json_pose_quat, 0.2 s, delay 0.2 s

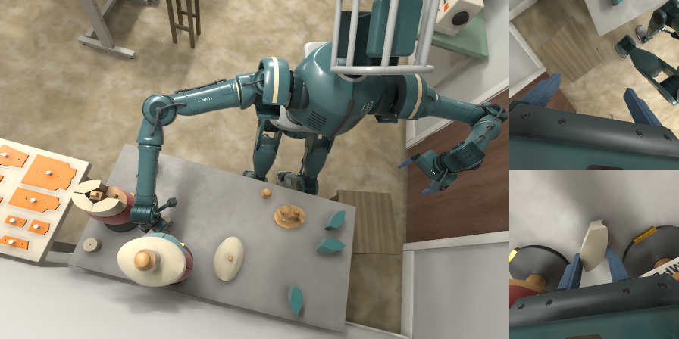R 396 -576 805, 0 0 -100, 64 77 0, 39. L 280 310 1043, 0 0 -100, -80 -59 0, 106. Base. Camera 552 -374 1835, -34 15 -93, 3 99 15
{"right": {"position": [0.396, -0.576, 0.805], "rotation": [0.002, 0.339, 0.941, -0.001], "gripper": 0.039}, "left": {"position": [0.280, 0.310, 1.043], "rotation": [0.000, 0.893, -0.451, 0.000], "gripper": 0.106}, "base": [0.000, 0.000, 0.000]}

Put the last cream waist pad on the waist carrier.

{"right": {"position": [0.393, -0.570, 0.830], "rotation": [0.001, 0.330, 0.944, -0.001], "gripper": 0.027}}
